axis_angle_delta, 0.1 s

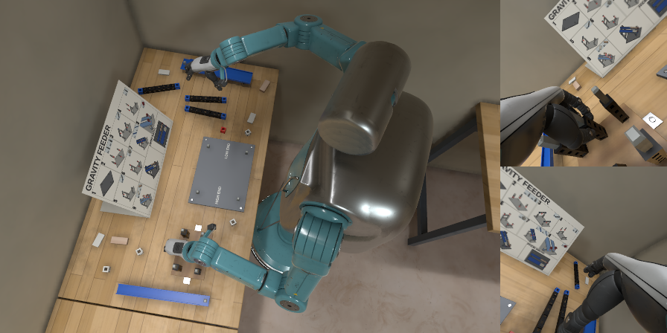R 535 -188 283, 0 0 -100, 100 0 0, 96, tips 15 -12 123, 21 106 124, 4 106 125. L 398 349 73, 1 0 -100, -98 -22 -1, 13, tips 15 -31 124, 27 -58 125, 4 -60 125. Base. Camera 170 419 1282, 9 -35 -93, -93 -37 5

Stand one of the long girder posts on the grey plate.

right position: 0.0 0.0 0.0
left position: 0.0 -0.1 0.2; rotation: -0.80 -0.27 -0.54 0.2; gripper: 0.0; thumb: 0.3 -3.1 -1.3; index: -0.7 1.9 -0.9; middle: 0.1 1.2 -0.5
base: 0.0 0.0 0.0
